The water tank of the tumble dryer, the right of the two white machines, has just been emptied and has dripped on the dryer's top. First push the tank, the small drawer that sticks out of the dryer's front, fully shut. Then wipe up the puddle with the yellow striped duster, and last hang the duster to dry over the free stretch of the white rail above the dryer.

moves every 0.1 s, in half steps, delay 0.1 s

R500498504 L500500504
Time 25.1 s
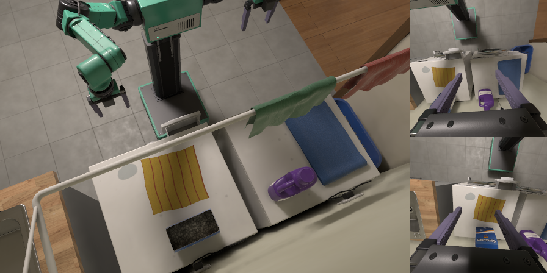C570 R435735359500600500592500539080e405698423 L552709428500600500592500539080e548684493

R498498504
R488500503
R474504504500502502500
R456510506
R439516509500502502500 L498498502
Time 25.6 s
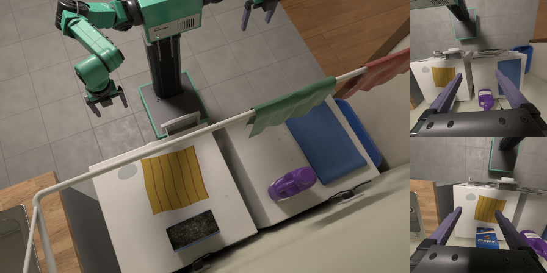C570 R432736359499600500592501538080e402700424 L553709428500600500592500539080e548684493

R425522512502502504500
R415532517504500504500e457522516
R414544523506498501500e452530520
R416558529510496501500e447542518
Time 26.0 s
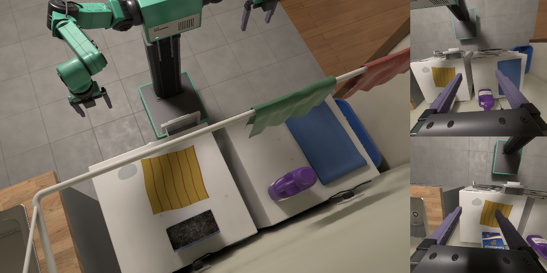C570 R415742361498600503593501538080e391706428 L552709427500600500592500539080e548684492

R425572534512494499500e445554517
R439590539514496497500e447564516
R464608545517502491500e453576514
R496624552525516486500e462588507
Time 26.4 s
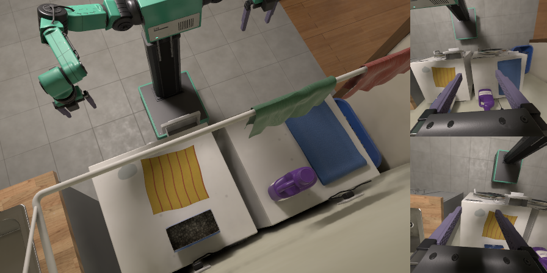C570 R400760368500599512592495540080e379720432 L552709427500600500592500539080e548684492

R533634557531536483500e474592500
R567636561539552485500e486590495
R585632561544562494500e497586492
R583630559543560508500e509580483
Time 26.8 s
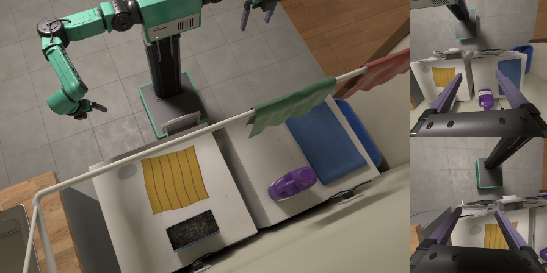C570 R409790380519592534597477507080e376740431 L552709427500600500592500539080e548684492

R573632554532548523500e517576483
R560638545517528535500e524576480
R545640538501508540500e529568482
R538630527485490539500e533560481
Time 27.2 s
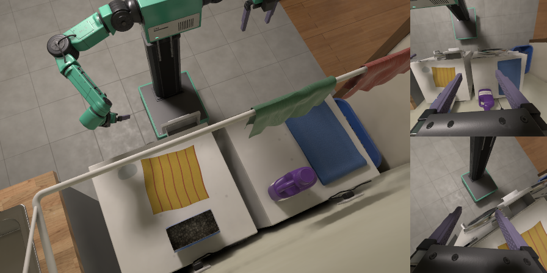C570 R423820390513588546597498476080e381757427 L552709427500600500592500539080e548684492

R542616521473478532500e533554485
R555598515466470525500e533548487
R569578514463466515500e535546489
R584560515462464505500e535540489
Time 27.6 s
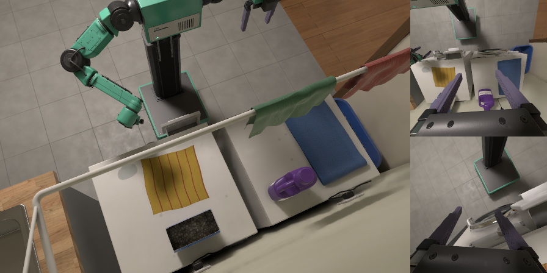C570 R435844394486595528598517491080e389768424 L552709427500600500592500539080e548684492

R594542518462464497500e535534491
R600528524465464491500e533530491
R601516530469466485500e532526493
R597504536472468482500e530522494
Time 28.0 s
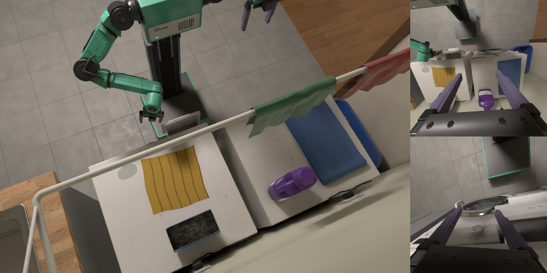C570 R456853399486599498598514514080e397775422 L553709428500600500592500539080e548684492

R590496539476472482500e528518494
R578492540482476481500e524514496
R565490537487480483500e518512497
R553490532489484485500e514508497
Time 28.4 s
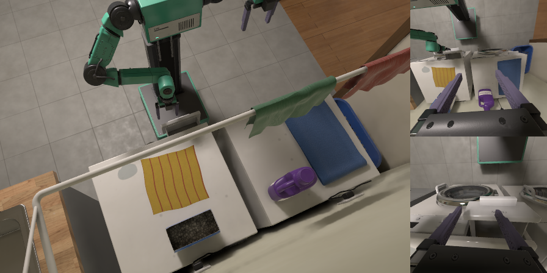C570 R475852407501598481595505531080e402779420 L553709428500600500592500539080e548684492

R538490525493488489500e510506499
R521492516495492492500e506502500
hold
hold
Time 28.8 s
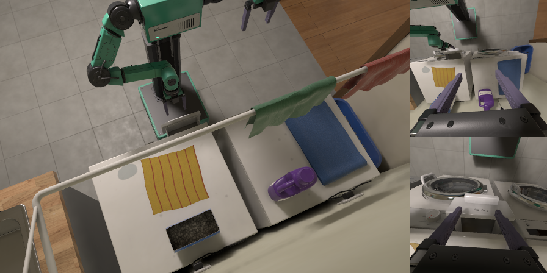C570 R482850411510597476592500539080e404779420 L553709428500600500592500539080e548684492

hold
hold
hold
R498498504
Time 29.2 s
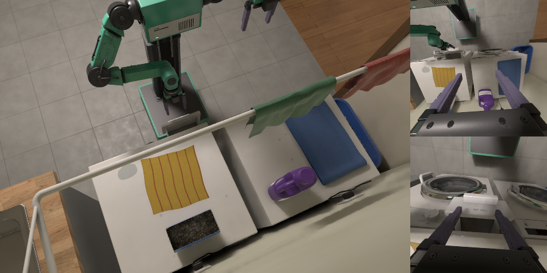C570 R482850411510597476592500539080e404779420 L553709427500600500592500539080e548684492

hold
hold
hold
R502532496
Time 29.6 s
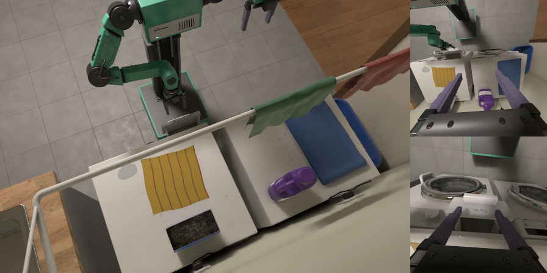C570 R482850412510597476592500539080e404779420 L553709428500600500592500539080e548684492

R503562490
R508570479
R515562467
R520538452
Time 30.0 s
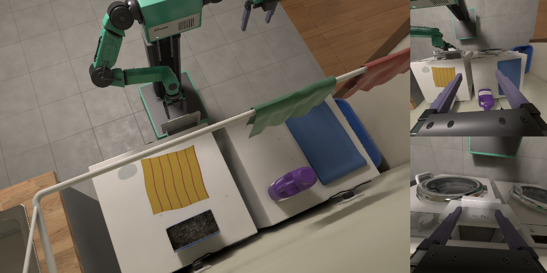C570 R483863408510597476592500539080e408783422 L553709428500600500592500539080e548684492

R523512444
R525500440e530492479
R525498440
R518498452
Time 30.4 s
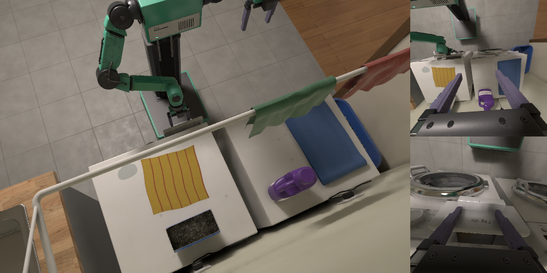C570 R489866396510597476592500539080e415783418 L553709428500600500592500539080e548684492

R513496469
R510496477
R507498483
R503498492
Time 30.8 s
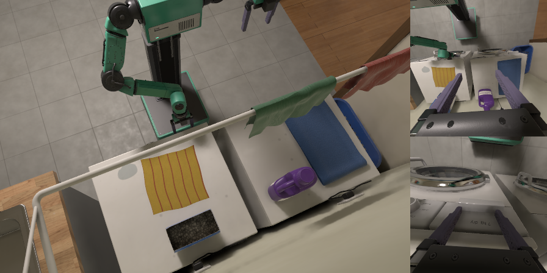C570 R492866388510597476592500539080e418782417 L553709427500600500592500539080e548684493

hold
hold
hold
R495468508
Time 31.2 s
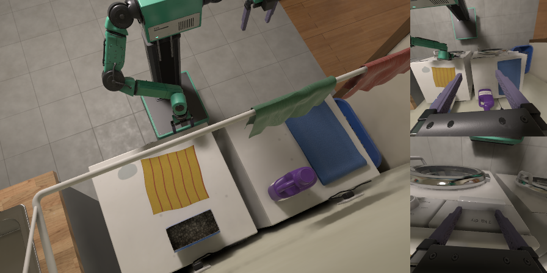C570 R492866388510597476592500539080e418782417 L553709428500600500592500539080e548684492

R487434515
R483412509
R482402496e470462480
R479404470e476456476
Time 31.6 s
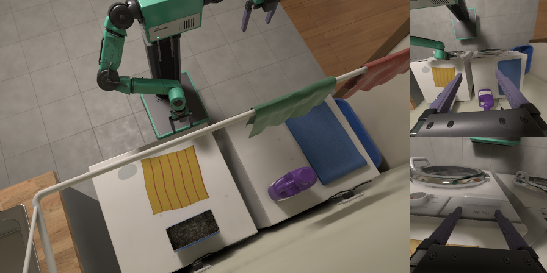C570 R490851389510596476592500539080e411777414 L553709427500600500592500539080e548684493

R477416446500502500500
R475446422500504500500
R472474404498504500500
R469490396496506500500
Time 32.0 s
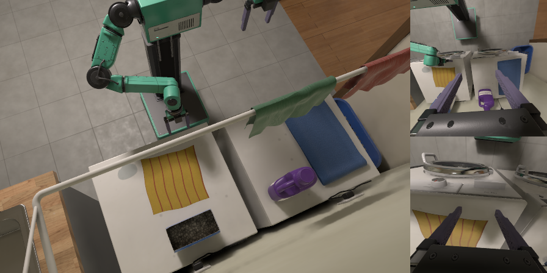C570 R485837375510596475593500537080e408770411 L553709428500600500592500539080e548684492

R469496396496506500500
R469502398498504498500
R468510400498504498500
R466520403
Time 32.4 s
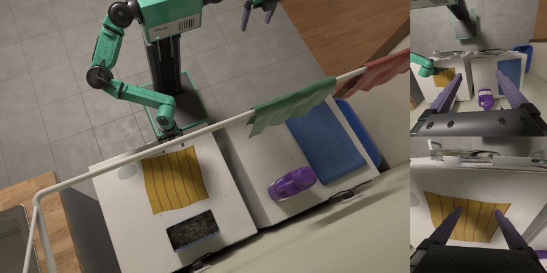C570 R478837352510596474594500534080e412768408 L553709427500600500592500539080e548684493

R464524407
R470522424496500500500
R477518446
R488510473
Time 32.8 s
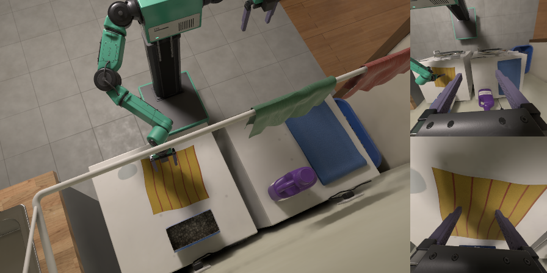C570 R471842333510596473594500533080e420768406 L553709427500600500592500539080e548684493

hold
hold
hold
R498498502
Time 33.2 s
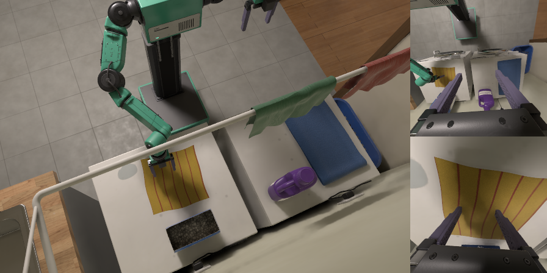C570 R470843331510596472594500533080e421768406 L553709428500600500592500539080e548684493

hold
R498502502504500502500
R498506504508500503500
R500508504508500503500
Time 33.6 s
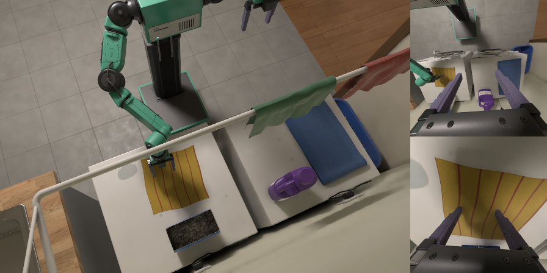C570 R470844331509596474594500533080e423768406 L552709427500600500592500539080e548684493

R502508504
R500508504
R498508504
R498508502
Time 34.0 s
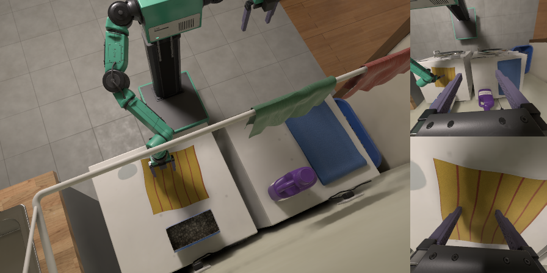C570 R470846331508597477594500533080e426768406 L553709427500600500592500539080e548684493

R500510502
R500510502
R498508502
R498510502
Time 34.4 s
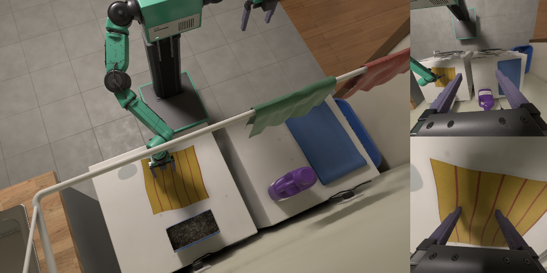C570 R470848331508597477594500533080e427769406 L553709428500600500592500539080e548684493

R498498502
hold
hold
R500498502
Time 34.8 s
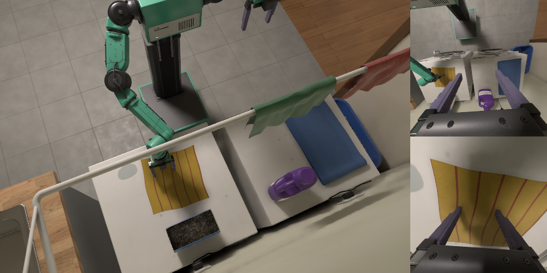C570 R470848331508597477594500533080e427769406 L553709427500600500592500539080e548684492

hold
hold
R470500499496496498500
R439502493492494497500
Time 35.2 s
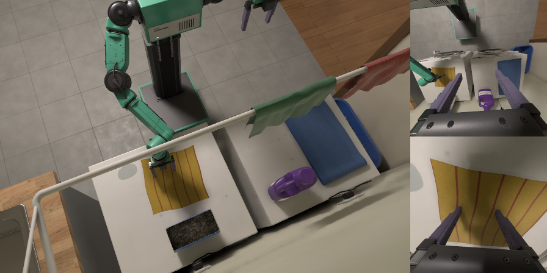C570 R470848331508597477594500534080e425769406 L553709428500600500592500539080e548684493

R423502490490492495500
R419502489490492495500
R417502489490492495500
R419502489490490495500
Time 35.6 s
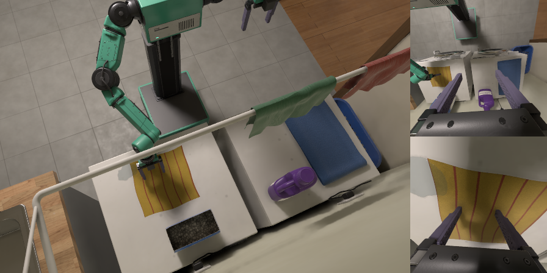C570 R454848328513594470592500539080e410769410 L552708428500600500592500539080e548684493

R419502489490490495500
R419502489490492495500
R419502489490492495500
R421502489492492495500
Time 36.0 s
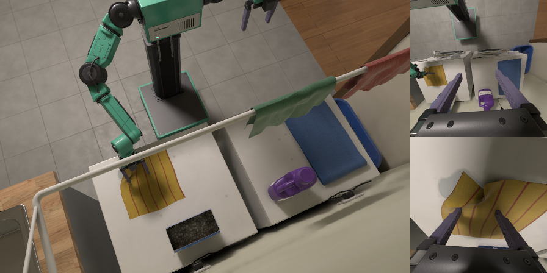C570 R437848325519591463589500545080e400767414 L553709428500600500592500539080e548684492

R427502488494494497500
R437504487
R443504493
R450504504e492490501
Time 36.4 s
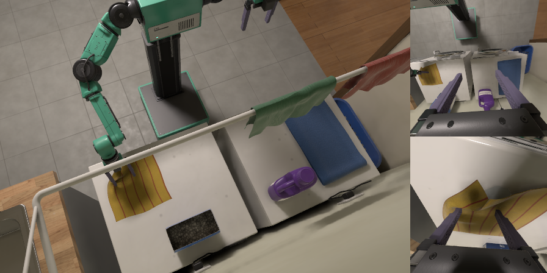C570 R423848322523589460587500549080e398766415 L553709428500600500592500539080e548684492

R478504520
R509504535
R533504539
R547504534
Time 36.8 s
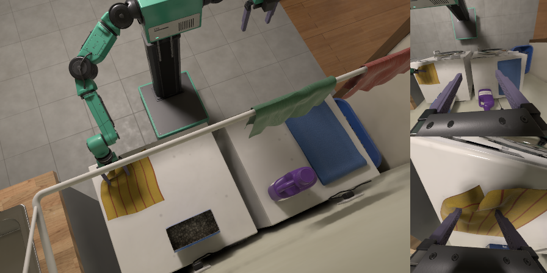C570 R420848326522589460588500548080e392763418 L552709427500600500592500539080e548684492

R556504527
R558504517
R546504500
R531504485
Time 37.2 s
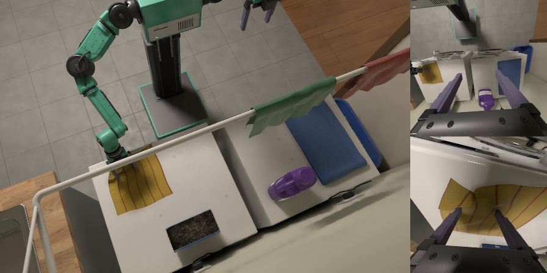C570 R431848330522589460588500548080e393765417 L552709428500600500592500539080e548684492

R500504476
R472502472
R454502474
R448504478
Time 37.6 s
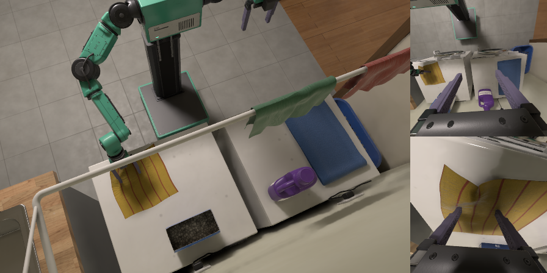C570 R429848325522589460587500549080e397766415 L553709428500600500592500539080e548684492

R445504489
R446504499
R469504517
R499504532
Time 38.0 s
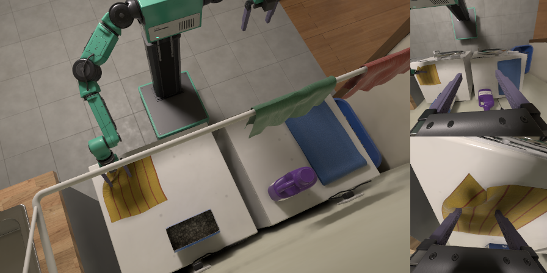C570 R419848322522589460587500549080e396765415 L553709428500600500592500539080e548684492

R525504538
R543504537 L500504504500502500500
R555504530 L498528496498510502500e524512504
R558504521 L495556486496520502496e549526506
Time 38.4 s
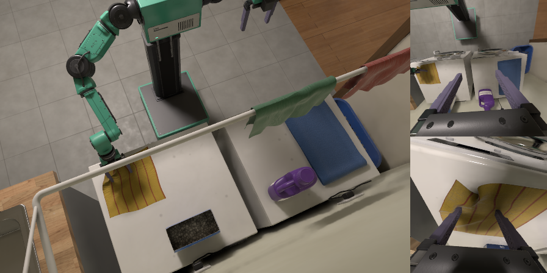C570 R424848329522589460588500548080e391764418 L552710427500600500593500537080e550685493

R553504506 L492578481494528504500e564540503
R541504491e525506484 L488590477494534504494e570550498
R510502479 L486594477494536504500e567556490
R478502472 L484592475493536507500
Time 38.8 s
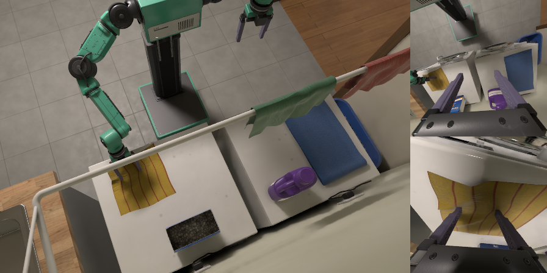C570 R433848329522589460587500549080e395765416 L549727423497600497599503516074e565695493

R458502473 L482592475493536507500
R448502478 L478592478494534504496
R443504485 L478592480494534504500
R447504492 L480592478492536505500e519528488
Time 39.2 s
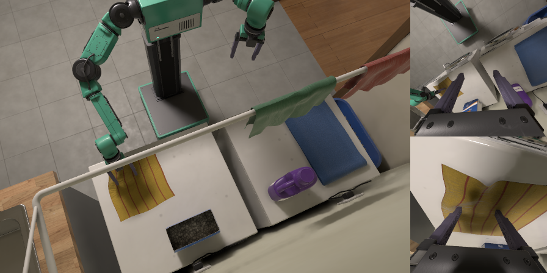C570 R425848323522589460587500549080e397765414 L546748417492599494599507489070e572704491

R467504511 L482592477492536505500e515526485
R488504529 L482592477492534505496e514530479
R515504537 L480594476492534505500e512530473
R537504537 L476594474492534505500e507528465
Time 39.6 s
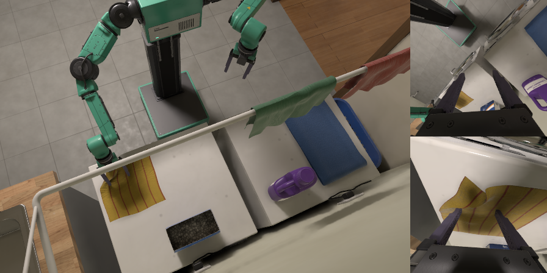C570 R420848325522589460588500548080e393763417 L542769412486599492592510462066e575710486

R557504531506500503500 L471592468492534505500e500526458
R570504526510500505500 L469590464490532505500e496528450
R578504524515498507500 L464588459490530505500e492528447
R580504525515498509500 L458584455490528505497e485530441
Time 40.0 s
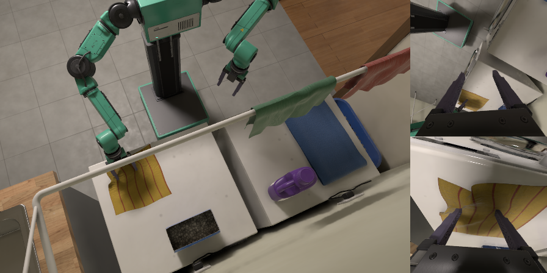C570 R431848331520591464588500548080e395764416 L535789405481598491579510439066e574716476

R582504525515500509500 L452580452488526505500e479532438
R582504525515500507500 L448576450488526505497
R580504525515500507500 L446572450488524505500
R580504525515500509500 L444570449488522505500
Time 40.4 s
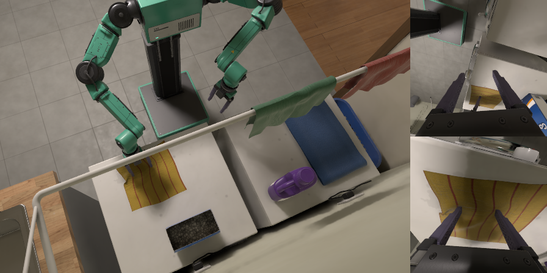C570 R448848335514595474587500549080e404767411 L523807394475596490564509424066e569724462

R582504525515500509500 L443568447488522503497
R582504525517500509500 L443570447488522503500e449550442
R582504525517500509500 L443570447488520505500
R580504525515500507500 L446566448488520505500
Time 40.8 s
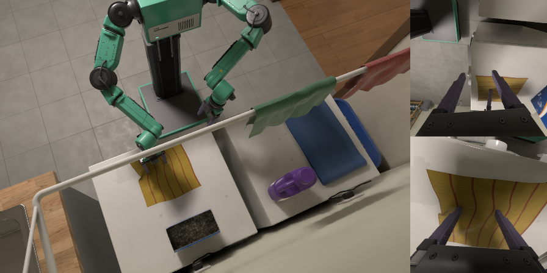C570 R465848340508599485588500548080e420769407 L511823383470594488550505413063e558736449

R572504524513500507500 L456554457490518503500
R560504523510500505500 L469538470492512503500
R538504517 L485518483
L496504494496500500500
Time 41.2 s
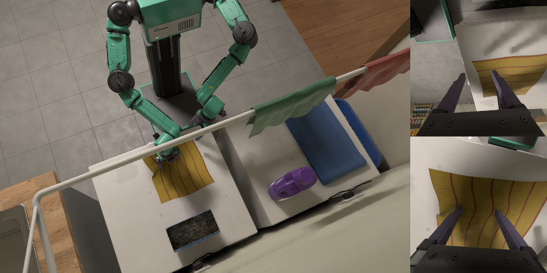C570 R478848343504600493588500548080e433769406 L502834375465593487539501408063e550746445

R504502506
hold
L502498500500500500500
hold
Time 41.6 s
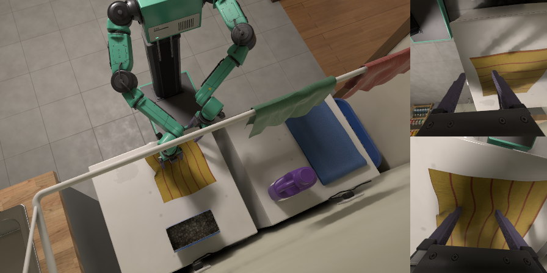C570 R479848344504600493588500548080e434769406 L501834374466593485539500408063e550746445

R504496506
R502486506
R483480507504496500500
R447484512508490499500e455486494
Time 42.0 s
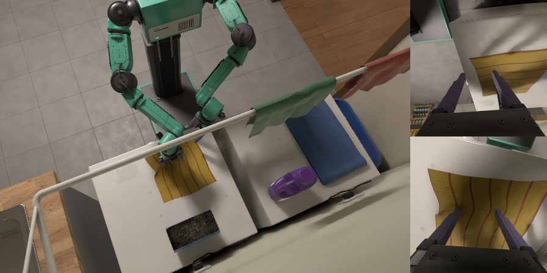C570 R479847344504600494587500549080e431768405 L502834374465593486539500408063e550746445

R423490518510488497500
R415492519512486495500 L498498504
R433496518510468497496
R471498510502438498500
